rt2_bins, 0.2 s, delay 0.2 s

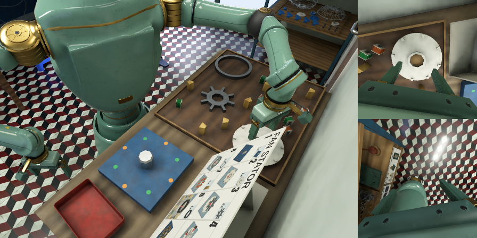R 247 -350 664, 0 0 -100, -50 -87 0, 110. L 588 299 908, 0 0 -100, 3 -100 0, 76. Base. Camera 863 -155 1491, -57 33 -75, 48 88 1

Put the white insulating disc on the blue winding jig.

0 128 128 128 128 128 128 0 128 129 124 128 128 128 79 128 128 128
